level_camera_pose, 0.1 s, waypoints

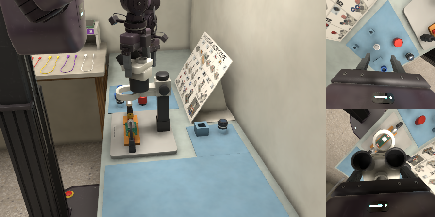R -87 364 921, 0 100 0, 47 0 88, 96. L -70 502 1285, 0 100 0, -60 0 -80, 60. Base. Camera 655, 0 49 87, 100 1 0
R478591480500600500547500588096 L483625571500600500440500420060 B500500500

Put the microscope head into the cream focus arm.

R475590483499600500533500594075 L482625571500600500439500421060 B501500500
